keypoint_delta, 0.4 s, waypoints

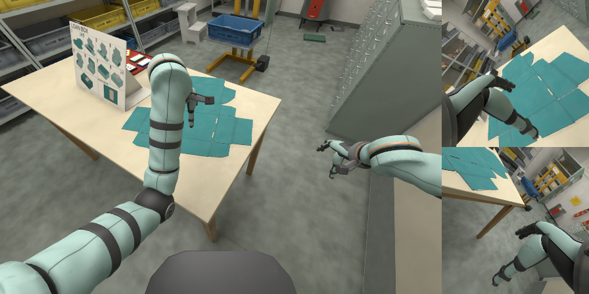R 334 458 280, 0 100 0, 0 0 100, 81, tips 13 -10 103, 18 89 104, 3 89 105. L -89 364 403, 0 100 0, 0 0 -100, 81, tips 13 10 103, 18 -89 104, 3 -90 105. Base. Head 0 45. Camera 1334, 0 80 59, 100 0 0

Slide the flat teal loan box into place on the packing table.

R500501502500499498500500498 L500501502499500499499500499 B504601418
